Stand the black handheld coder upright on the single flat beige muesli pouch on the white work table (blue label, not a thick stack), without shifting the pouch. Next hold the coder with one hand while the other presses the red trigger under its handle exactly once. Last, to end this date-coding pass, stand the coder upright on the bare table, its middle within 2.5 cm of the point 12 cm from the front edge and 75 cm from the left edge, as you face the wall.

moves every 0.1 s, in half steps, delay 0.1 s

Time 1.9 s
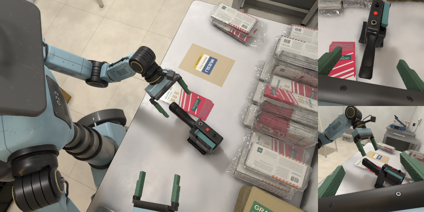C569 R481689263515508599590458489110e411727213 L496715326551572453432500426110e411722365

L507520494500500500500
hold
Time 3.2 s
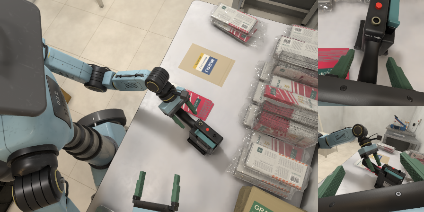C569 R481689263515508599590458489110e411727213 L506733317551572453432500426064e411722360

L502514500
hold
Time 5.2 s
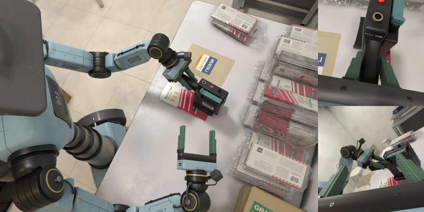C569 R513692301507496600587550496095e443724228 L511725358558573463447500416032e412719378

R547498552506498535500e543488541 L511498600499488496500
R547498552506498535500 L511500600499488496500
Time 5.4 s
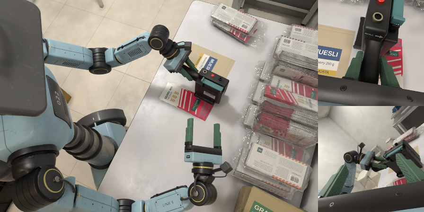C569 R517692305507495600581559498095e446724230 L512725366559573465449500414032e412719380

R547496552508500535500 L511502598497486497500
R547498550508500535500 L510504594497488497500
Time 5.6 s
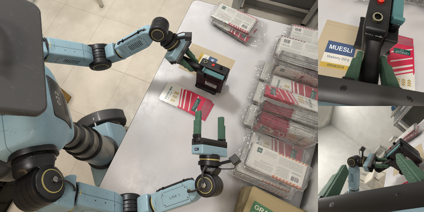C569 R522692311507493600572569500095e450722235 L513725377561572468453500412032e412717384

R541498544507498529500 L508512578499490496500
R533498533506498523500 L507518562500492498500
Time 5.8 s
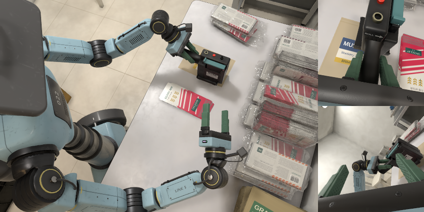C569 R528692316508491599563578502095e454720240 L514726387562572470457500410032e412716388

R523498525504500518500 L504516542500494498500
R516498517503502512500 L503512528499496496500
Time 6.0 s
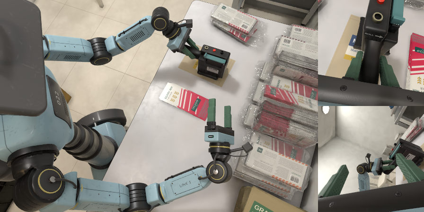C569 R531692320508489599556583504095e458718244 L515729393563573472460500408032e412715391

R508498508501500506500 L501506512
R500498502500500502500 L499500504
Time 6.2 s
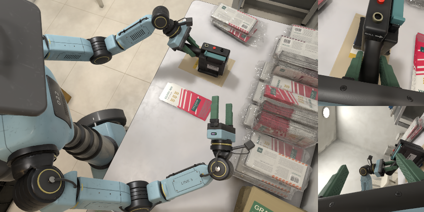C569 R532692321509489599554584505095e459718245 L515731395564572473461500408032e412715391

R498500500
hold
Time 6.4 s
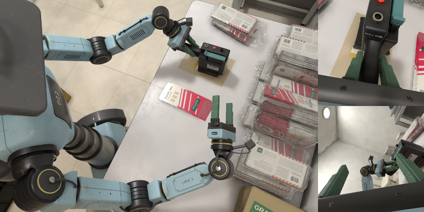C569 R532691321509489599553585505095e459717245 L515731395563572473461500408032e412715391

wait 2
L500496498497500497500
L500494498
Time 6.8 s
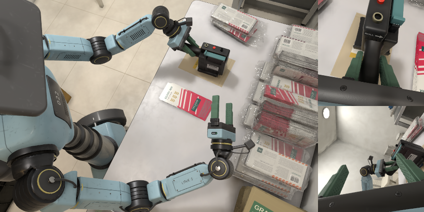C569 R532692321509489599553585505095e459717245 L515731395564572473461500408032e412715391

hold
hold
L500498500
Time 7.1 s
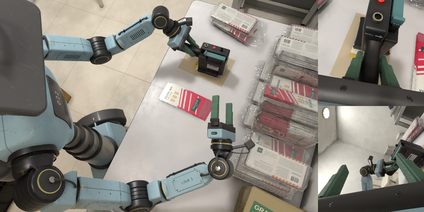C569 R532692321509489599553585505095e459717245 L515731395564572473461500408032e412715391

L502502501
L502504501500498498500
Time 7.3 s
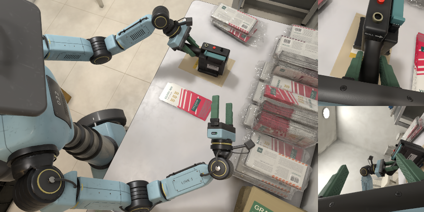C569 R532692321509489599553585505095e459717245 L515731395564572473461500408032e412715391

L503504503501498498500
L500504502
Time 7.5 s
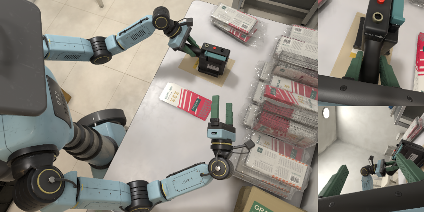C569 R532692321509489599553585505095e459717245 L515732396563573474462501408032e412715391

L500504500
L498504500e498500509
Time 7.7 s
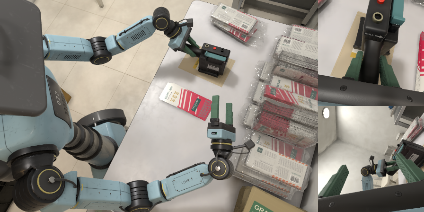C569 R532692321509489599553585505095e459717245 L515733396563573474461501408032e412715391

L500504500
L498506500
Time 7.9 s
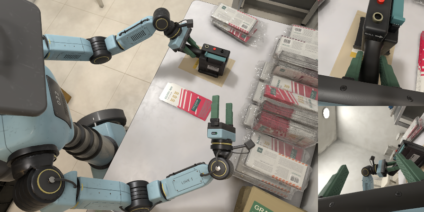C569 R532691321509489599553584505095e459717245 L515734396563573474461501408032e411715392

L500506500
L500504500
